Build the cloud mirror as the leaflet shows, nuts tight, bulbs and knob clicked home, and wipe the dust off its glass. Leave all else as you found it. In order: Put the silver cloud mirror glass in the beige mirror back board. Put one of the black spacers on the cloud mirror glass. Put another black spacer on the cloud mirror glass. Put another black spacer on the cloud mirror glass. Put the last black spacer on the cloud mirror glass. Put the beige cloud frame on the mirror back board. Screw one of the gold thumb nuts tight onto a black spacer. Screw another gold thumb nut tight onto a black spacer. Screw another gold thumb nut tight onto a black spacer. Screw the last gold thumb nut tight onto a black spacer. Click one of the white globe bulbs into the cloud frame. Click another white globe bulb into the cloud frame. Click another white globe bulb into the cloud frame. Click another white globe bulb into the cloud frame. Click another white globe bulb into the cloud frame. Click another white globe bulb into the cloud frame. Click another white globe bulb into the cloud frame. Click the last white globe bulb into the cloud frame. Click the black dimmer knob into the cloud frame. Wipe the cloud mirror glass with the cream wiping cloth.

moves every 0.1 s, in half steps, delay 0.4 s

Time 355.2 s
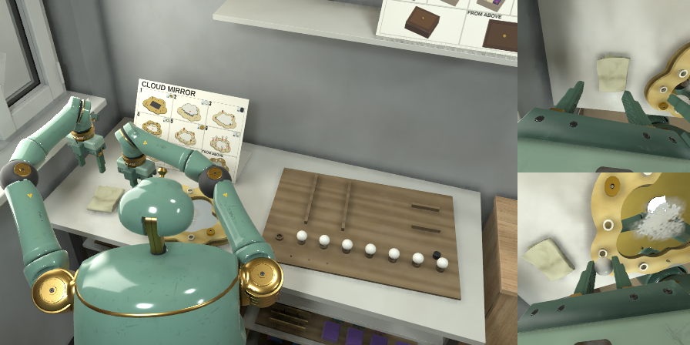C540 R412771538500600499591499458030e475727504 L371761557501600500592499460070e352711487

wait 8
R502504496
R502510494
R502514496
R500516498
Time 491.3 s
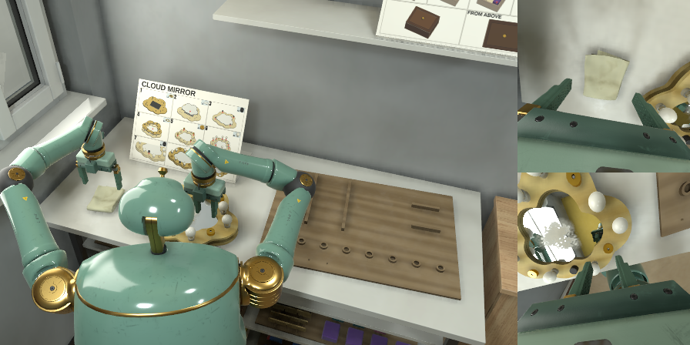C540 R469763510500600500593500464042e537734507 L378776552500600500598500479110e347716487

R590494502
R582494502500500498503
R564496502
R544496501
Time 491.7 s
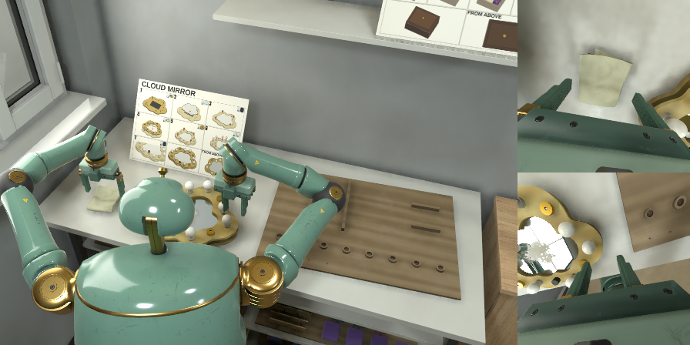C540 R491762510499600500593501464047e556734495 L378784552500600500598500481110e346719488

R522496500
hold
R500500500
hold
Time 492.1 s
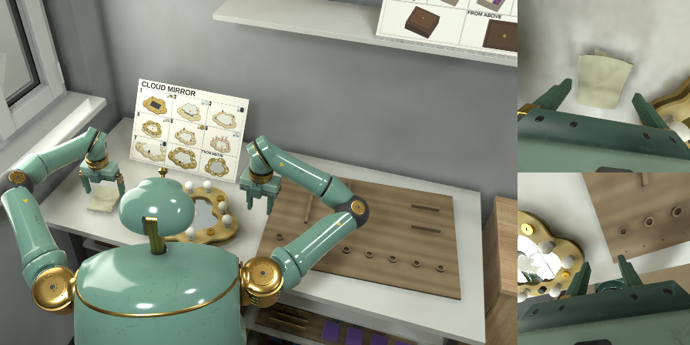C540 R508761511499600500594501465050e569734482 L379785552500600500598500481110e346720488

L500500498
L496508500
L494516500
L494520500
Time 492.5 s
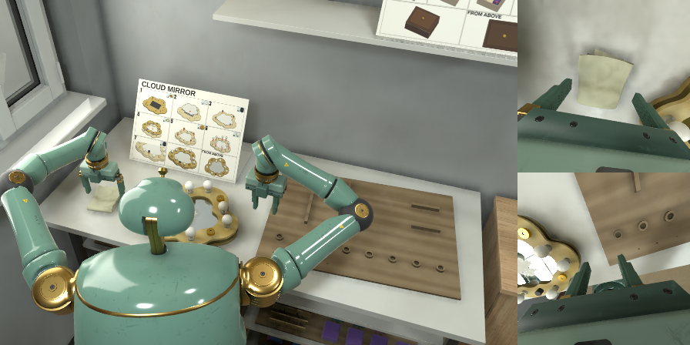C540 R511760511500600500594500465050e570733480 L378785552500600500598500481110e346720488

L498522500
L500518500
L500512498
L500504498
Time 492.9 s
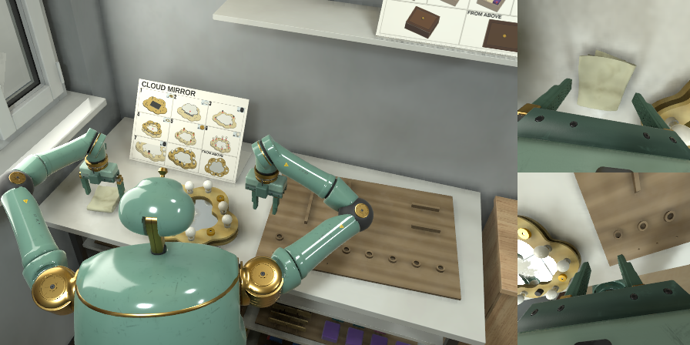C540 R511761511500600500593500464050e570733480 L378787552500600500598500481110e345721488

hold
hold
L500498500502500500492
hold
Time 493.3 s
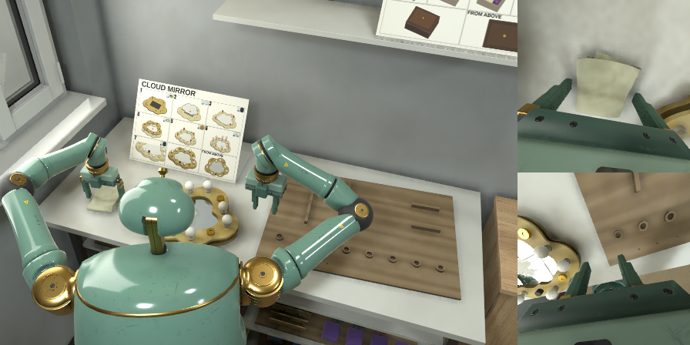C540 R511761511500600500593500465050e570733480 L378791552500600499598500481110e345723489

hold
hold
L500498498500500500480
hold
hold
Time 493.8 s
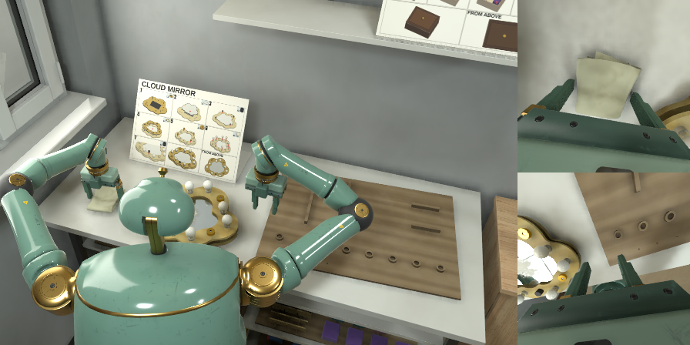C540 R511761511500600500593500465050e570733480 L378791552500600500598500481102e344723489

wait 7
L500500498500500500496
hold
L500498500500500500496
L500498500
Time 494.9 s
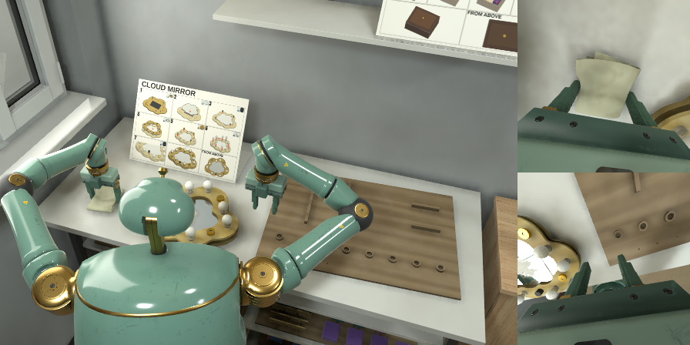C540 R511761511500600500593500465050e570733480 L378791552500600500598500481082e344723489

L500498498500500500496
hold
L500498500500500500496
hold
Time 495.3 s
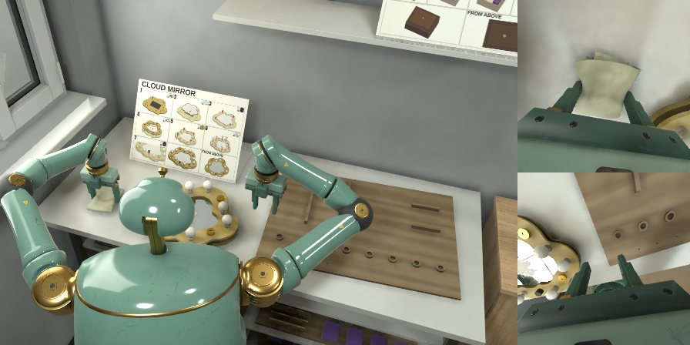C540 R511761511500600500593500465050e570733480 L377791552500600500598500481074e344723489

L500500498500500500496
hold
L500498498500500500496
hold
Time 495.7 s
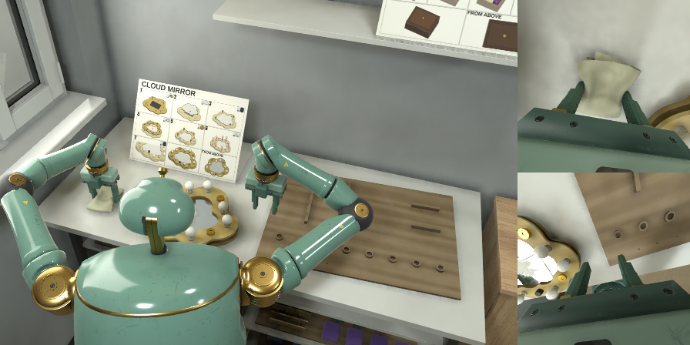C540 R511761511500600500593500465050e570733480 L377791552500600500598500481066e344723489

L500500500500500500496
hold
L500498498500500500496
hold
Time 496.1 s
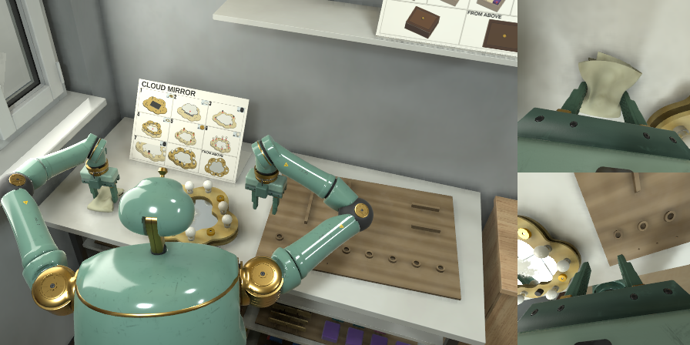C540 R511761511500600500593500465050e570733480 L377791552500600500598500481058e344723489

L500500498500500500496
L500500500
L500500500500500500496
hold
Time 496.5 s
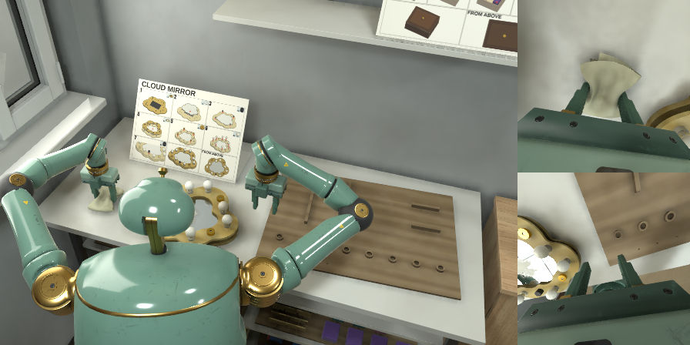C540 R511761511500600500593500465050e570733480 L377791552500600500598500481050e345723489

L500498498500500500496
hold
L500500500502500500496
hold
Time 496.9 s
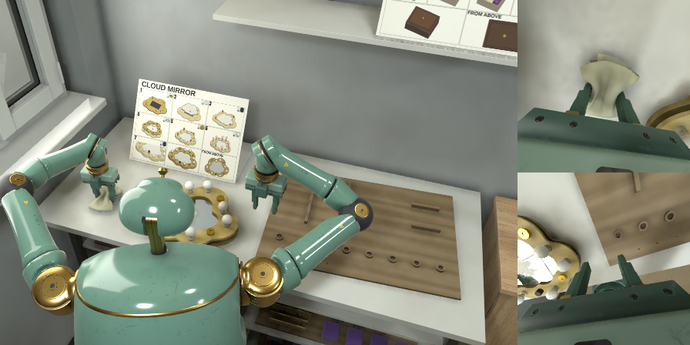C540 R511761511500600500593500465050e570733480 L377791552500600500598500481043e345723489

L500498498500500500496
hold
L500498498500500500496
hold
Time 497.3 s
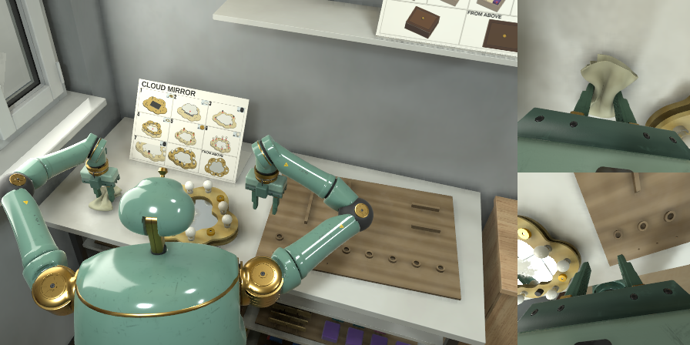C540 R511761511500600500593500464050e570733480 L378791552500600500598500481035e344723489

L500500500500500500496
hold
L500498498500500500496
L500498498
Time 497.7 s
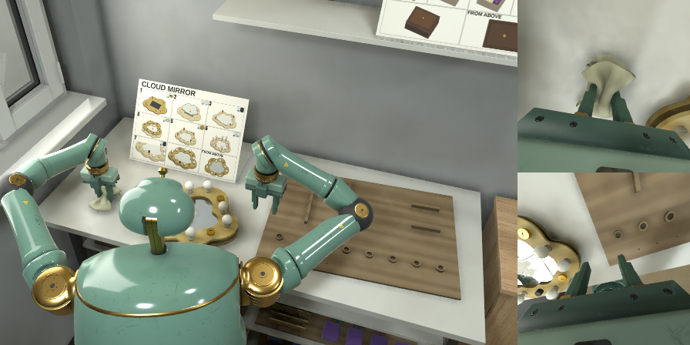C540 R511761511500600500593500464050e570733480 L377791552500600500598500481027e344723489

L500498500500500500496
L500500500
L500500498500500500496
hold
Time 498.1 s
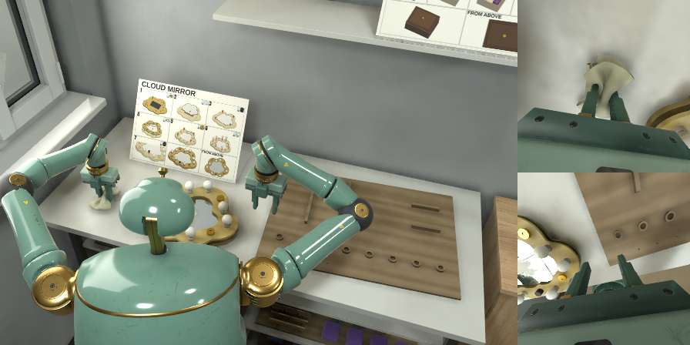C540 R511761511500600500593500465050e570733480 L378791552500600500598500481021e344723489

hold
hold
L500500500500500500496
hold
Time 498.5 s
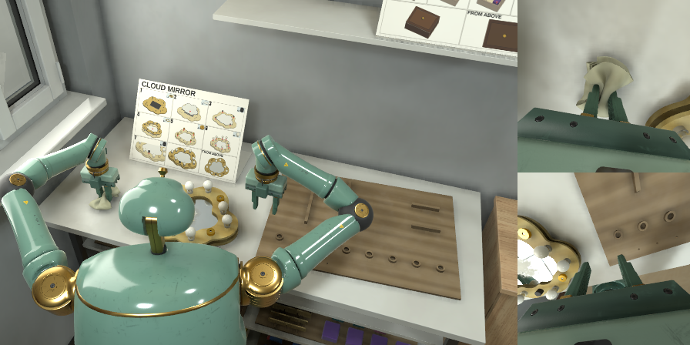C540 R511761511500600500593500465050e570733480 L378791552500600500598500481016e345723489

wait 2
L500494498500500500504
L500488498
L500478498500500500504
L500468500
L500462500
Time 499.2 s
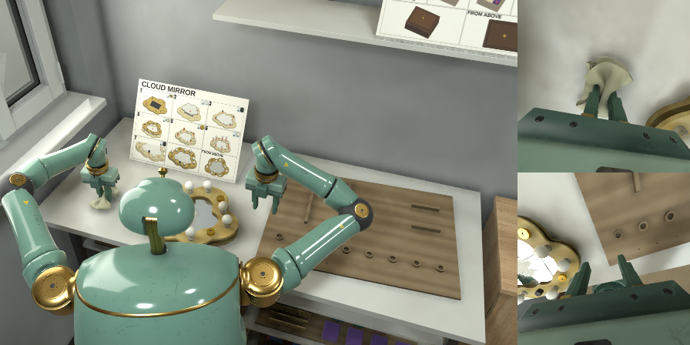C540 R511761511500600500593500465050e570733480 L378791552500600500598500481015e345723489

L500458500
L502450498
L506438496
L516436493
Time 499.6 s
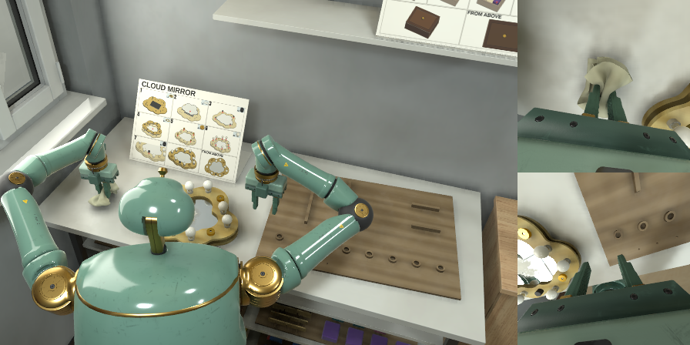C540 R511761511500600500593500465050e570733480 L377785552500600500598500481014e345720488

L525440490
L533444488
L537448487
L531460488
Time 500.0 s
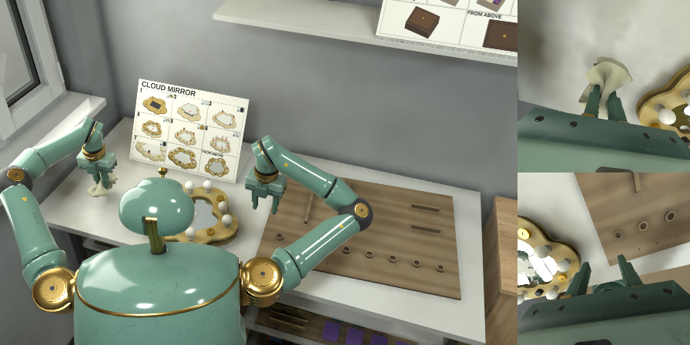C540 R511760511500600500593500465050e570733480 L379773552500600500598500481014e347714486

L521474491
L510488495
hold
hold
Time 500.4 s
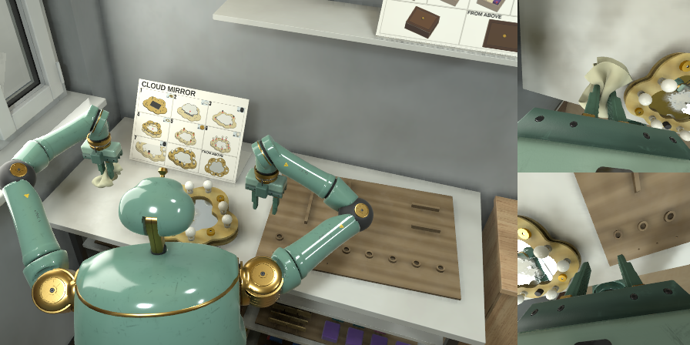C540 R511761511500600500593500465050e570733480 L386763550500600500598500481014e351710486

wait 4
L500500498
hold
hold
hold
L518498493
L539500487
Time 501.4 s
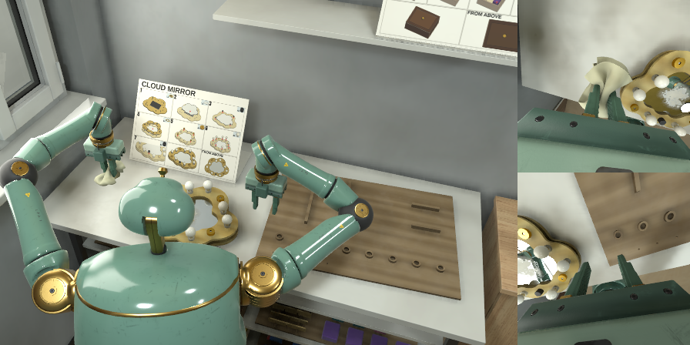C540 R511761511500600500593500464050e570733480 L387761549500600500598500481014e352708485

L559500482
L573502479
L579502479
L579502477
L581500476
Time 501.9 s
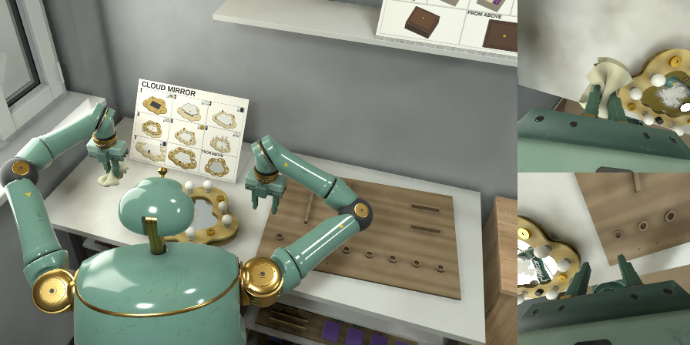C540 R511761511500600500593500464050e570733480 L393761547500600500598500481014e355707486

L581502476
L579502477
L579504477
L578506475
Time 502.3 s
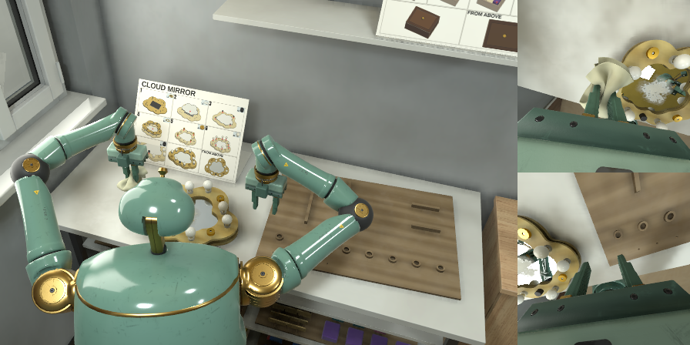C540 R511761511500600500593500465050e570733480 L410762542500600500598500481014e362706489

L576508475
L570512475
L565518478
L549534485
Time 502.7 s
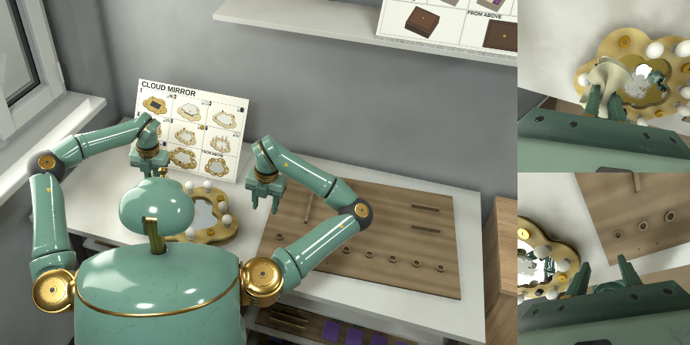C540 R511761511500600500593500465050e570733480 L425762538500600500598500481014e370706492

L531550490
L516560495e505526514
L506562498
L500552498
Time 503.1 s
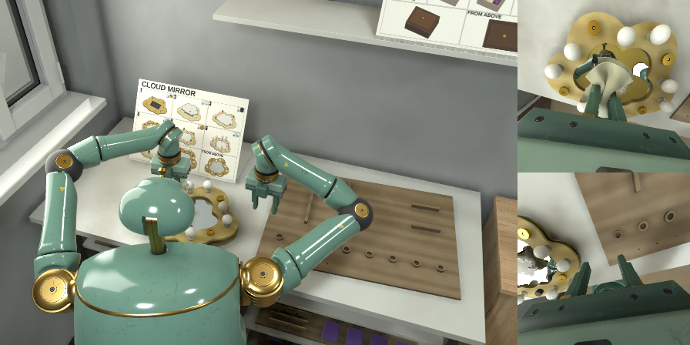C540 R511761511500600500593500465050e570733480 L443766533500600500598500481014e382709495

L500536498
L500518498
hold
hold
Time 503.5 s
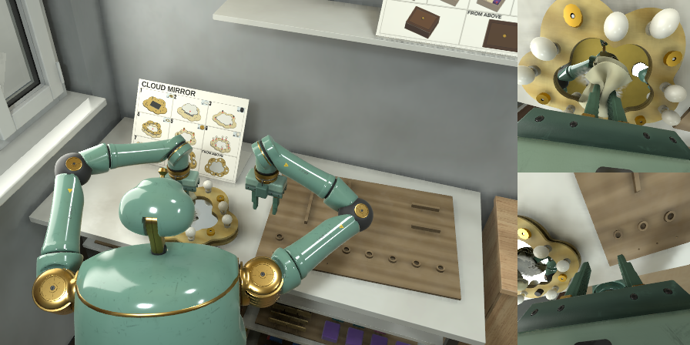C540 R511761511500600500593500465050e570734480 L446778532500600500598500481014e383713498

hold
L500502500
L500508500
L500508500
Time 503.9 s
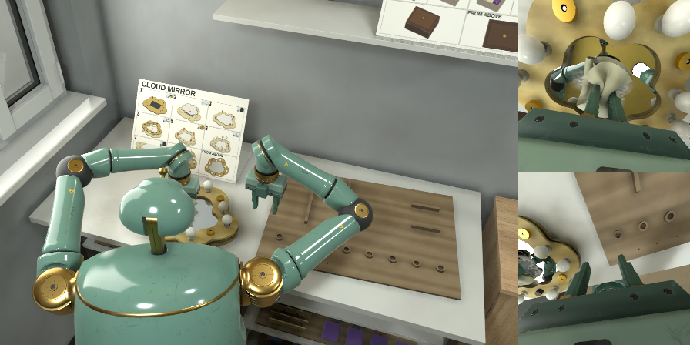C540 R511761511500600500593500464050e570734480 L446783532500600500598500481014e382716499

L500506498
L500506498
hold
hold
hold
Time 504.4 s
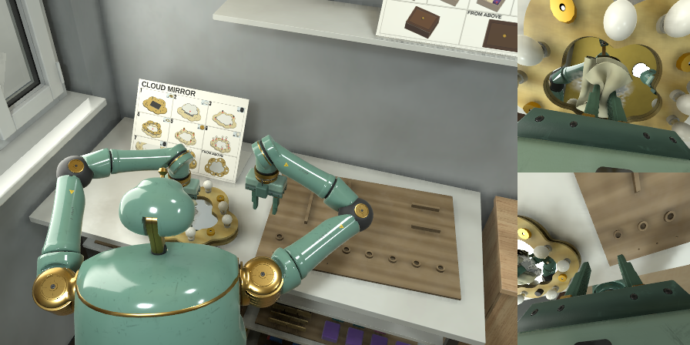C540 R511761511500600500593500465050e570734480 L446785532500600500598500481014e382717499

hold
L500504500
L500504504
L494504504
L488504505
L482504505
L478504506
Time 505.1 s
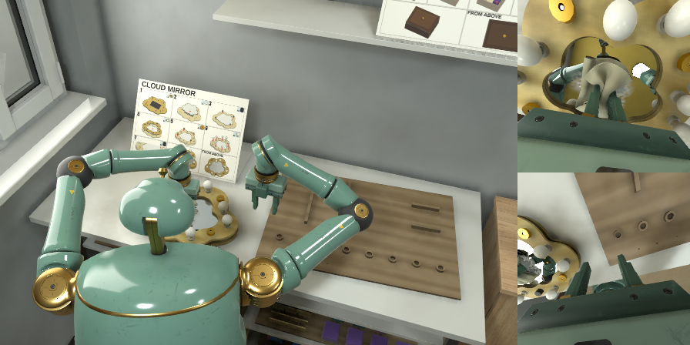C540 R511760511500600500593500465050e570734480 L446785532500600500598500481014e383717499

L476504502500500500500
L476504498
L478504494
L481504489
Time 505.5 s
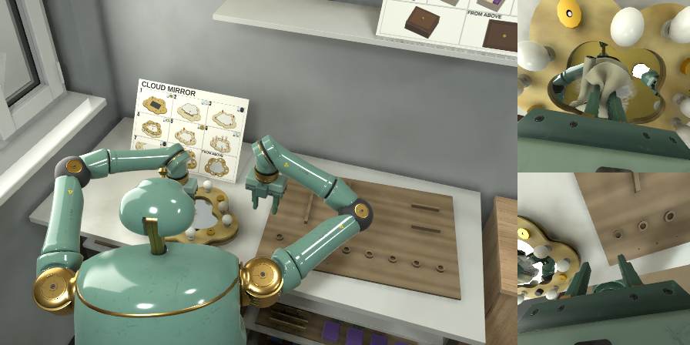C540 R511761511500600500593500464050e570734480 L443785533500600500598500481014e381717499

L487504485
L493504482
L505506482
L517506481
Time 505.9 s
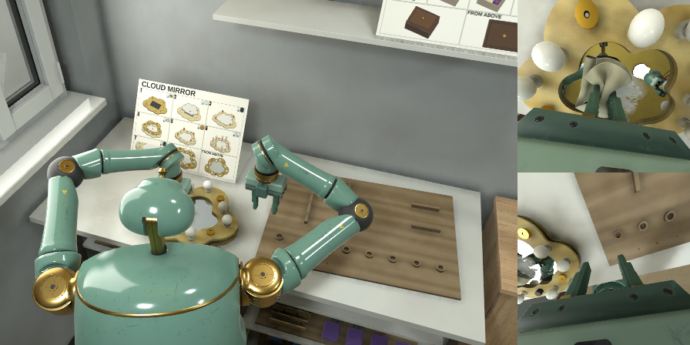C540 R511761511500600500593500465050e570734480 L439785533501600500598499481014e375716498

L525504482
L529504484
L533506486
L535506488
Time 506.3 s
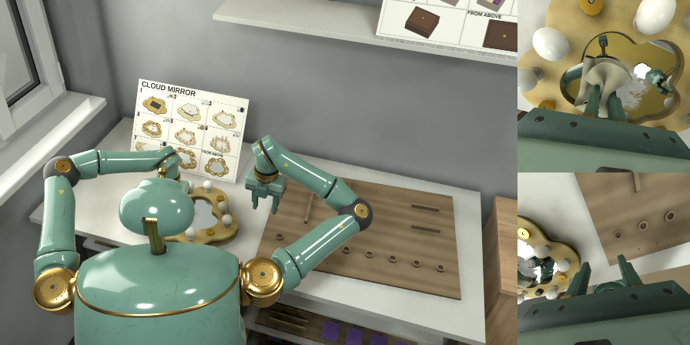C540 R511760511500600500593500465050e570734480 L439785530501600500598500481014e374716498

L536504492
L534504496
L532504498
L530504500
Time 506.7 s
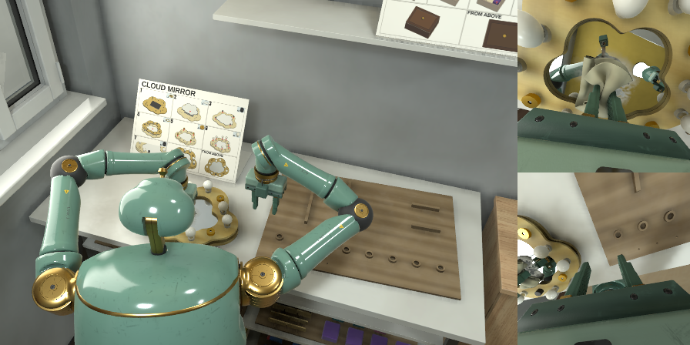C540 R511760511500600500593500465050e570734480 L445785527500600500598500481014e379716499

L526504504
L523504508
L517504511
L511504513
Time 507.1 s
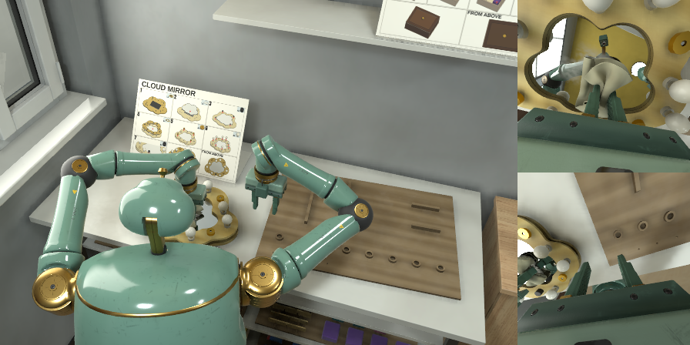C540 R511760511500600500593500465050e570734480 L453785526500600500598500481014e387717499

L503504516
L497504516
L491504517
L485504517
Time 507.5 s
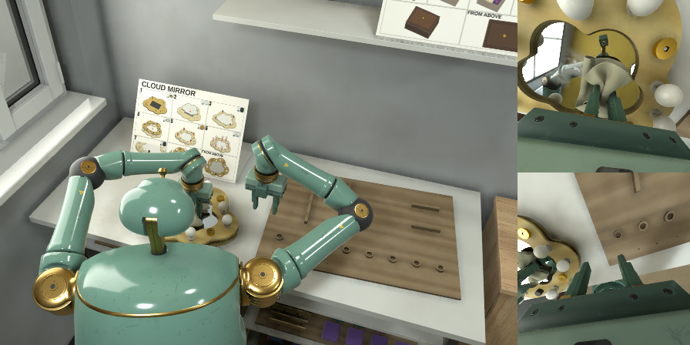C540 R511760511500600500593500465050e570734480 L456785528500600500598500481014e390717500

L479504517
L473504516
L469504514
L467504512
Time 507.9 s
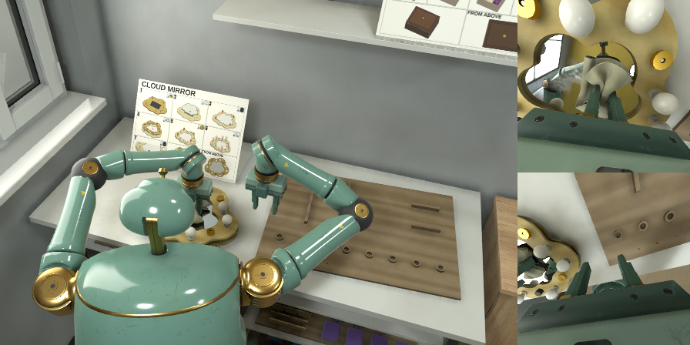C540 R511760511500600500593500465050e570734480 L455785532501600500598499481014e391718500

L466504508
L464504504
L464504502
L466504500
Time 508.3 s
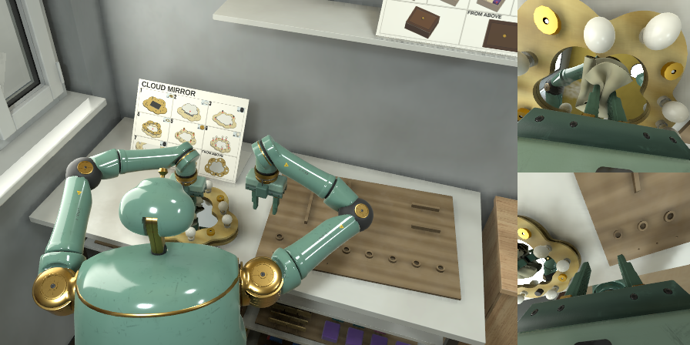C540 R511760511500600500593500464050e570734480 L450785535501600500598499481014e388719500

L468504496
L471504492
L477504490
L481504487
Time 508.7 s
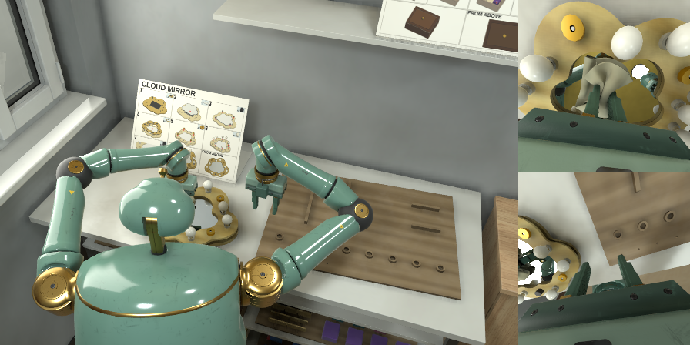C540 R511760511500600500593500464050e570734480 L443785537501600500598499481014e382718500

L487504485
L493504482
L503504480
L509504479
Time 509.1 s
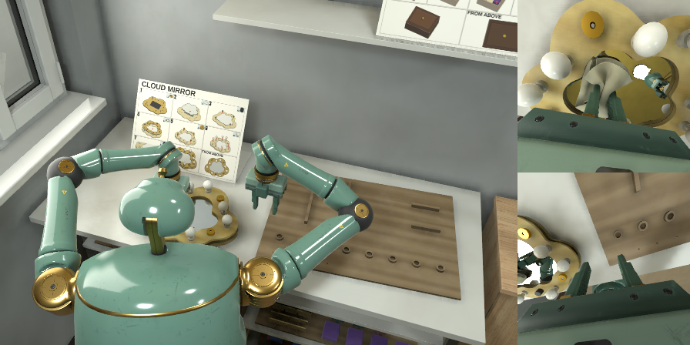C540 R511760511500600500593500464050e570734480 L437785535501600500598499481014e376717499

L515504479
L521504481
L525504482
L527504482
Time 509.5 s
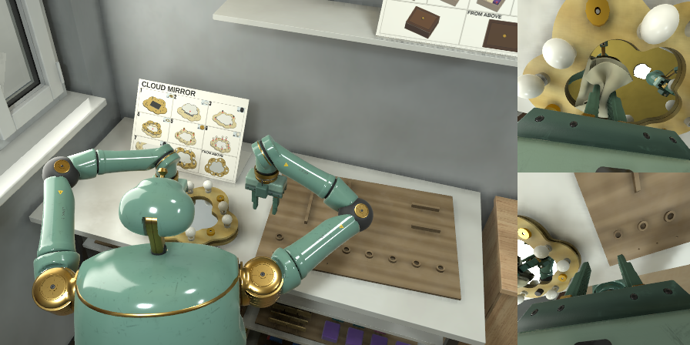C540 R511760511500600500593500465050e570734480 L437785532500600500598500481014e373716498

L531504484
L535504488
L536504492
L534504494
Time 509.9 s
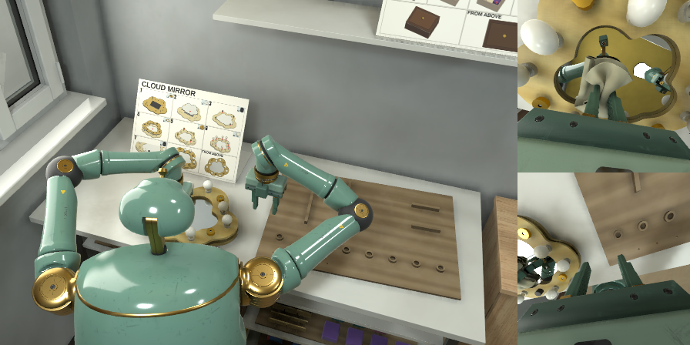C540 R511760511500600500593500465050e570734480 L441785528500600500598500481014e376716498

L532504498
L530504502
L526504504
L522504506
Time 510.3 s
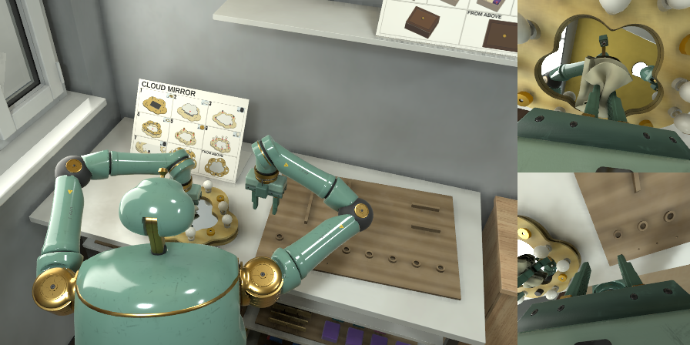C540 R511760511500600500593500465050e570734480 L448785526500600500598500481014e381716499

L519504509
L513504511
L507504508
hold
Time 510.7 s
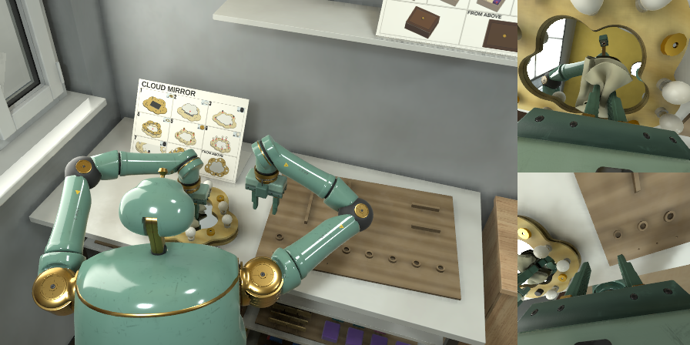C540 R511760511500600500593500465050e570734480 L454785527500600500598500481014e388717500

hold
L502504506
L505504514
L507504518
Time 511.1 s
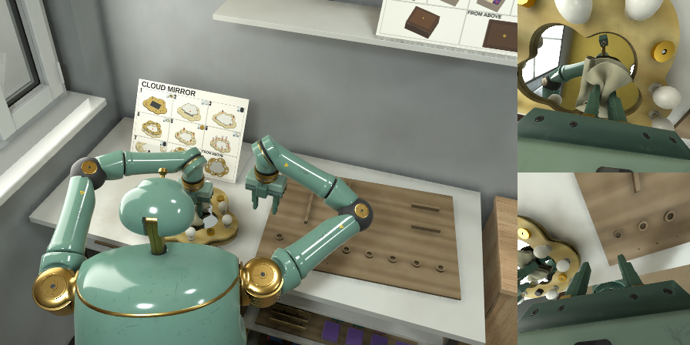C540 R511760511500600500593500465050e570734480 L456785529500600500598500481014e391718500

L509504515
L512504501
L511504485
L506504474
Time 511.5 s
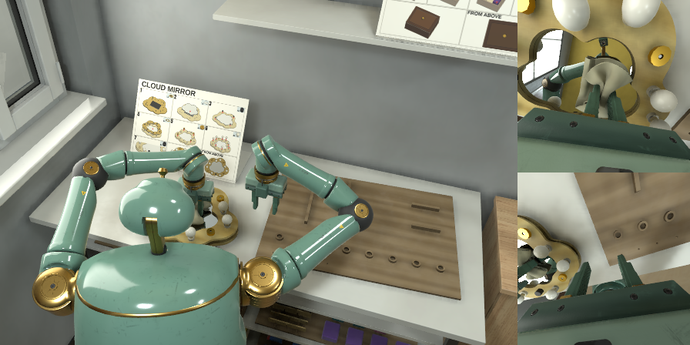C540 R511760511500600500593500464050e570734480 L457785531500600500598500481014e392718500

L498504468
L490504471
L486504475
L479504481
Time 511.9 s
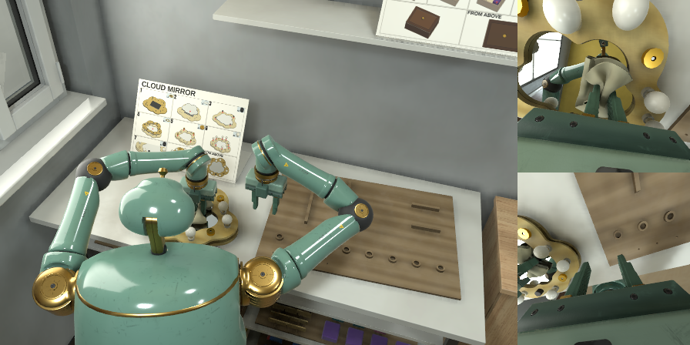C540 R511760511500600500593500465050e570734480 L459785529500600500598500481014e394718500

L473504490e476492498
L470504500
L470504506
L471504512
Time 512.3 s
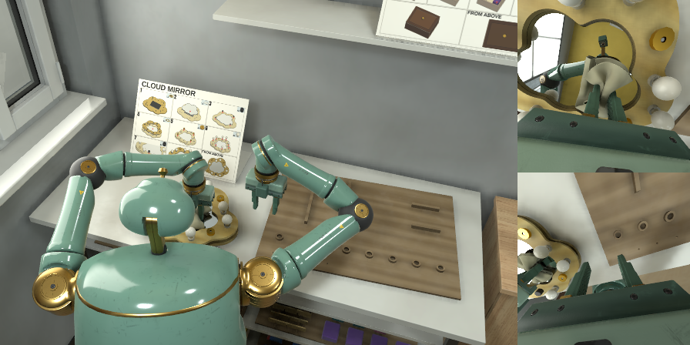C540 R511761511500600500593500464050e570734480 L457785524501600500598499481014e389717500

L473504518
L475504522
L478504524
L475504522
